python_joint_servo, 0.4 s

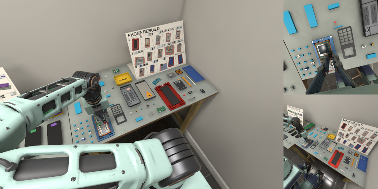R joints -84 59 -79 131 72 62 142, 359 132 49, 0 0 -100, -2 -100 0, 13. Torso joints 330. Base. Camera -12 101 660, 55 -28 -79, -45 -89 0
arm.servo_j([-1.465, 1.038, -1.370, 2.287, 1.257, 1.090, 2.470])
arm.gripper.move(0.013)
torso.move(0.330)
base.move(0.000, 0.000, 0.000)

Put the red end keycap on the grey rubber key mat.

arm.servo_j([-1.471, 1.038, -1.367, 2.292, 1.265, 1.084, 2.468])
arm.gripper.move(0.010)
